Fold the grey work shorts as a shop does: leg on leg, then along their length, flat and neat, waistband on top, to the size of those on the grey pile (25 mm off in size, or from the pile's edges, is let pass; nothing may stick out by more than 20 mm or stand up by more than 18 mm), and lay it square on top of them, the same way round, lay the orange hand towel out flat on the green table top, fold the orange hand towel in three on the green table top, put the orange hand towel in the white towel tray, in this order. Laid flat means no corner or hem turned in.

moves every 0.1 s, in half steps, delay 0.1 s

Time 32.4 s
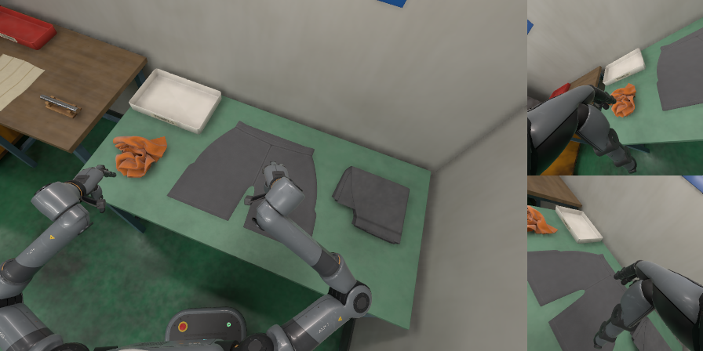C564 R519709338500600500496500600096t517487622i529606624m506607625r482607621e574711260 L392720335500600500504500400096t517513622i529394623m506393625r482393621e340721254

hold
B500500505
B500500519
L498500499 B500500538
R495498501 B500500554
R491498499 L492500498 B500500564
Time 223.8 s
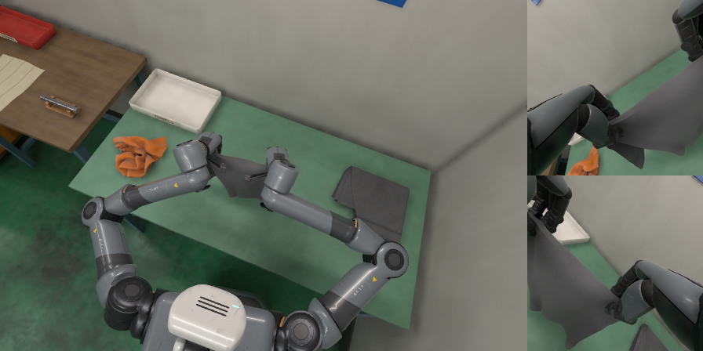C564 R526717361501600507502493600004t517531624i524552625m506551626r487549621e596693280 L478716369502600507480507402003t516466623i524447625m506447625r487451622e398718318

R550496522502488501500 L546498501503488499500
R548498521502486501500 L544498500503488499500
R547496523504486500500 L544496500503488499500e542484520
R545496522504488500500 L544496500503488499500e534472517
R543496521502488501500 L544498500503488499500e532464516
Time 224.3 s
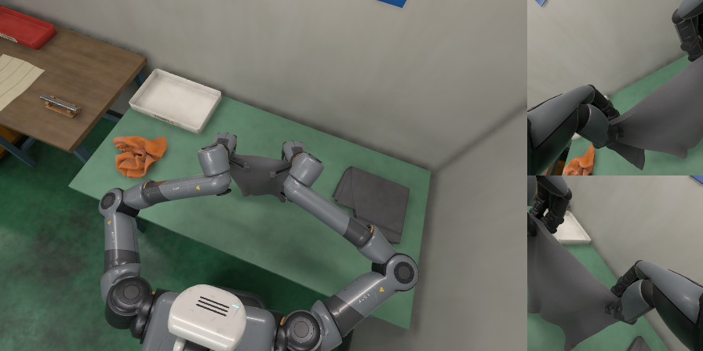C564 R537717367499600509491491599004t517531624i524552625m506551626r487549621e601694273 L489716369501600509490509401002t516466623i524447625m506447625r487451622e409714323

R542498520502488501500 L539498500503490499500e531472514
R542498520502488501500 L539498500501490498500e534472513
R540496519502490501500 L537498501501490498500e532466512
R537496519504490500500 L535496500503490499500e533470510
R534498517503490499500 L533496499502492501500e532468509
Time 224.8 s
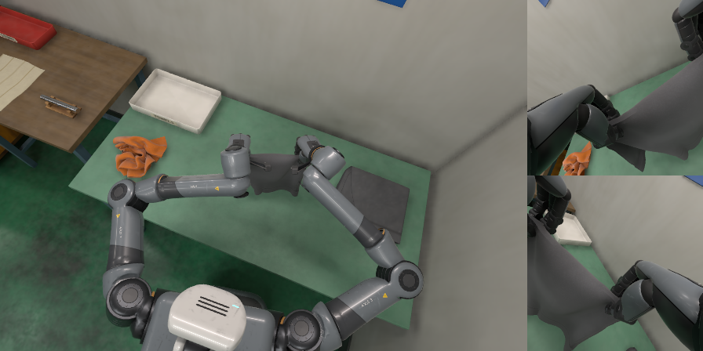C564 R550716373498599511480489597004t518531624i524552625m506551626r487549621e603694270 L501716370500599511501511401002t516466623i524447625m506447625r487451622e417706326

R532498516502492501500 L532498500502492501500e526466506
R530496515502492501500e502500497 L530498501503492499500e523476504
R529496514503492499500e501496498 L525498501503492499500
R525498512503492499500e500496500 L523496500501494498500
R522500510502494501500 L522498499501494498500e522486501
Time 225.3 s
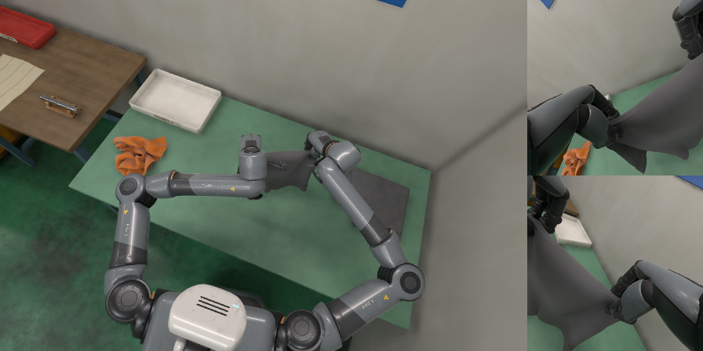C564 R558716377497599512472487595004t518531624i524552625m506551626r487549621e603694269 L509715370499599512508513401002t516466623i524447625m506447625r487451622e424700327

R522498510500494500500 L521498500e516474500
R519496511500494500500 L519498499502496501500e516476500
R516496509 L516498500500494500500
R514498508502496501500 L516498500
R515500506 L514498499501496498500
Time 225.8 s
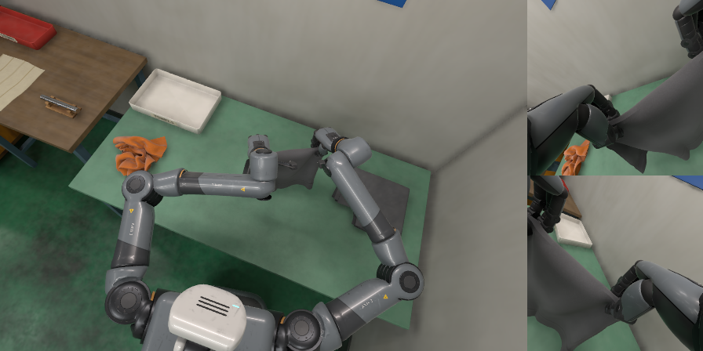C564 R562716380496599512469487594004t518531624i524552625m506551626r487549621e603695270 L513715370499599513512513402002t516466623i524447625m506447625r487451622e430696327

R514498508500496500500 L512498500503496499500
R510498506501496498500 L512498500
R510498506503496499500 L510498499500498500500
L505498499500498500500
hold
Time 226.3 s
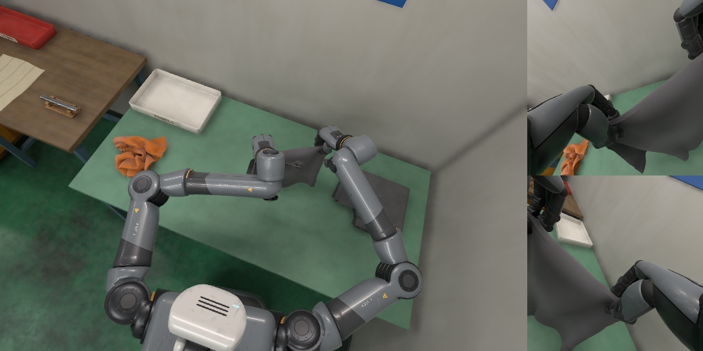C564 R566716382495599514465486593004t518531624i524552625m506551626r487549621e602695270 L517715370499599514515514402002t516466623i524447625m506447625r487451622e433696327

hold
hold
hold
hold
hold
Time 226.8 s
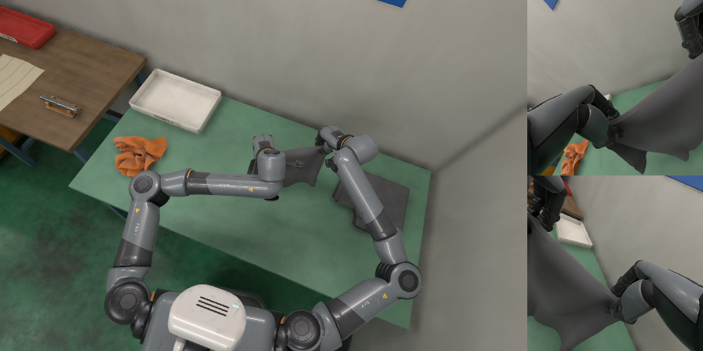C564 R566716382495599514465486593004t518531624i524552625m506551626r487549621e602695270 L517715370498599514515514402002t516466623i524447625m506447625r487451622e433696327

L498498499
R498496499
hold
hold
hold
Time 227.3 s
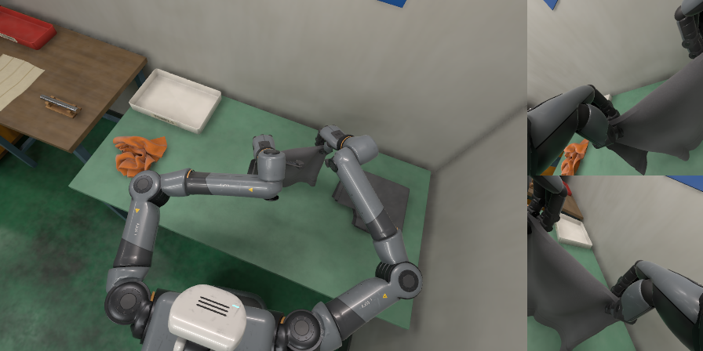C564 R566716382495599514465486593004t518531624i524552625m506551626r487549621e602695270 L517715370498599514515514402002t516466623i524447625m506447625r487451622e433696327

hold
hold
hold
B500500495
B500500484
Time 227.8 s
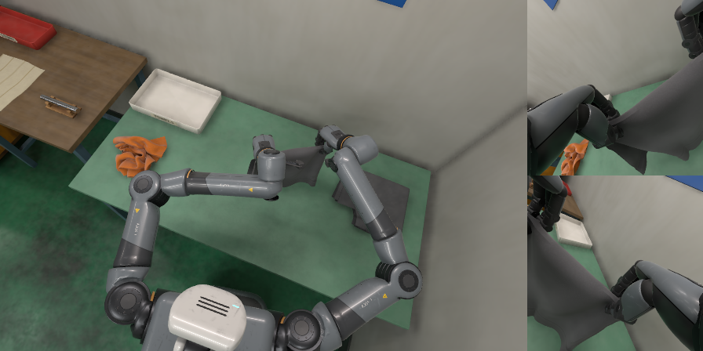C564 R566716382495599514465486593004t518531624i524552625m506551626r487549621e602695270 L517715370498599514515514402002t516466623i524447625m506447625r487451622e433696328

B500500468
R505498496 L505498496 B500500455
R507498495 B500500444
R506498494 L505498496 B500500436
R502498497 B500500429
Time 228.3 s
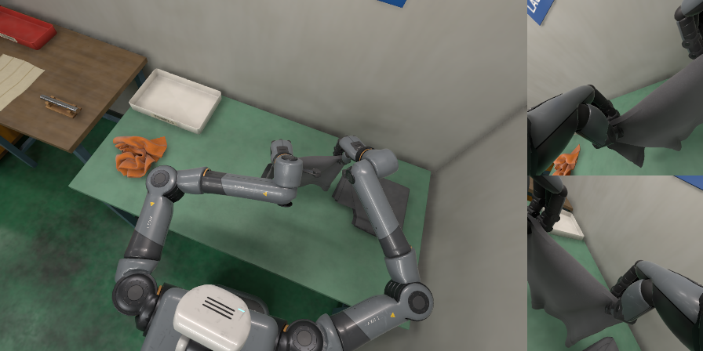C564 R588716367497599514479486597004t518531624i524552625m506551626r487549621e609695248 L538715363501599514501514401002t516466623i524447625m506447625r487451622e452696334

B500500425
L499498497 B500500424
B500500423
R499498497 B500500426
B500500431
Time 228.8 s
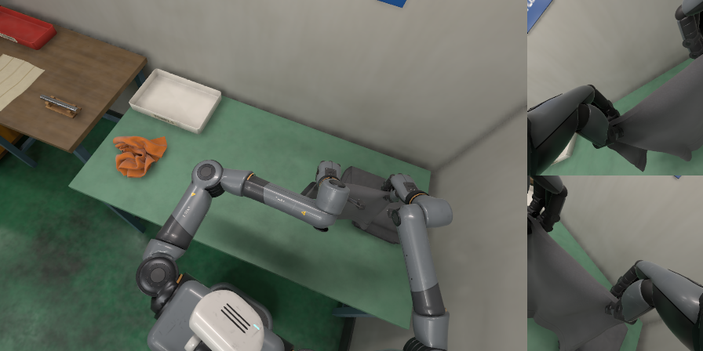C564 R627716328502599514509486599004t517531624i524552625m506551626r487549621e610695212 L578715339505599513471514405002t516466623i524447625m506447625r487451622e484696338

B500500439
R497498501 B500500449
R496498502 B500500460
L496500502 B500500472
R497498505 B500500485
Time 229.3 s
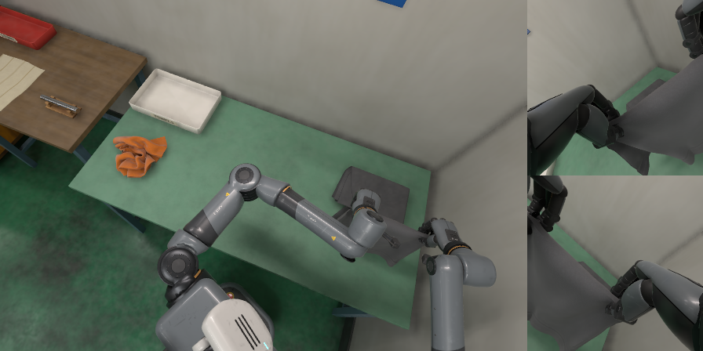C564 R643716300504599514527485595004t517531624i524552625m506551626r487549621e606695189 L597715320507599512454514412002t516466623i524447625m506447625r487451622e504696335

R497498505 L495498504
hold
hold
R498498499
hold
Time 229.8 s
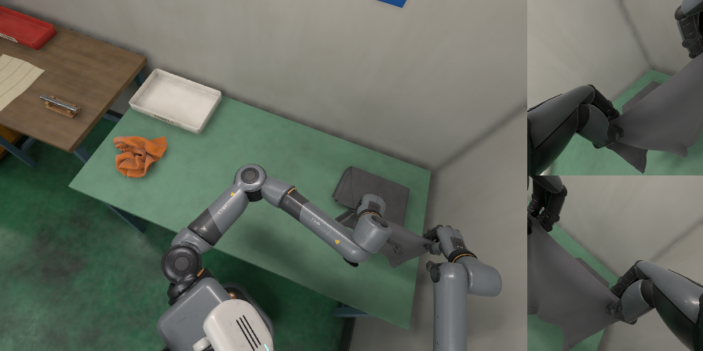C564 R643716300504599514527486595004t517531624i524552625m506551626r487549621e606695188 L597715320507599512454514412002t516466623i524447625m506447625r487451622e504696335

hold
hold
hold
hold
hold
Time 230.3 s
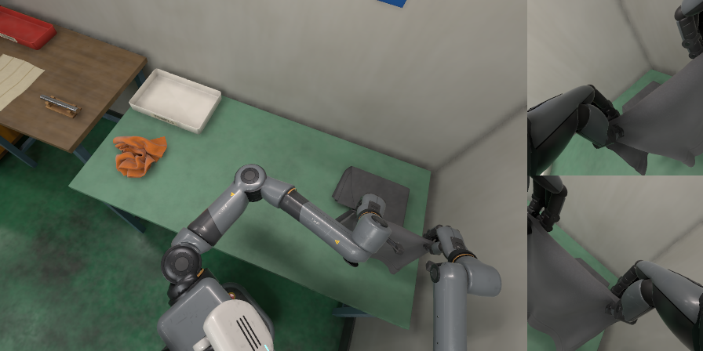C564 R643716300504599514527486595004t517531624i524552625m506551626r487549621e606695188 L597715320507599512454514412002t516466623i524447625m506447625r487451622e504696335

hold
hold
hold
hold
hold
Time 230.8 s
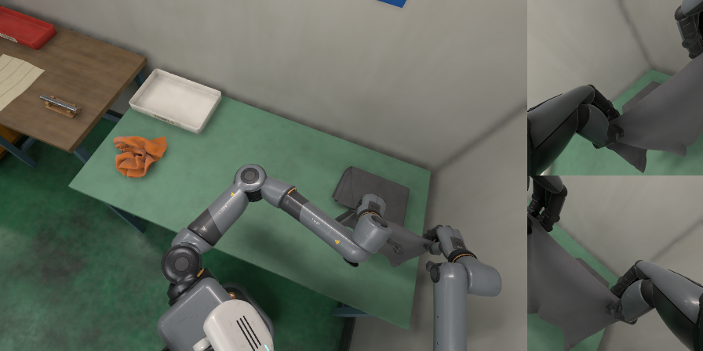C564 R643716300504599514527486595004t517531624i524552625m506551626r487549621e606695188 L597715320507599512454514412002t516466623i524447625m506447625r487451622e504696335

hold
hold
hold
hold
hold
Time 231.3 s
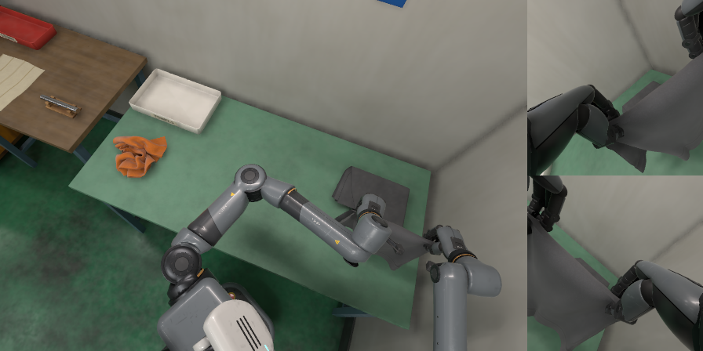C564 R643716299504599514527486595004t517531624i524552625m506551626r487549621e606695188 L597715320507599512454514412002t516466623i524447625m506447625r487451622e504696335

hold
hold
hold
hold
hold
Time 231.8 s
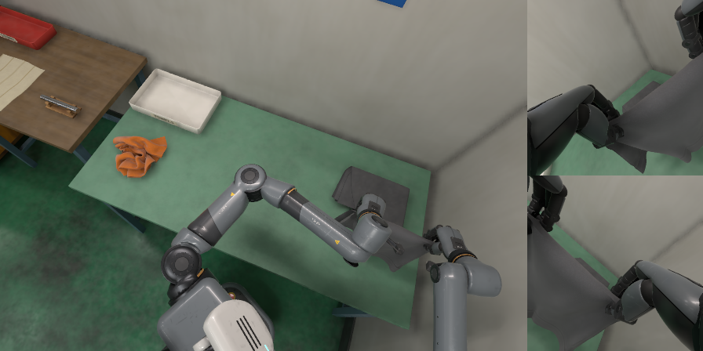C564 R643716299504599514527486595004t517531624i524552625m506551626r487549621e606695188 L597715320507599512454514412002t516466623i524447625m506447625r487451622e504696335

hold
hold
hold
hold
R500502500 L500502500
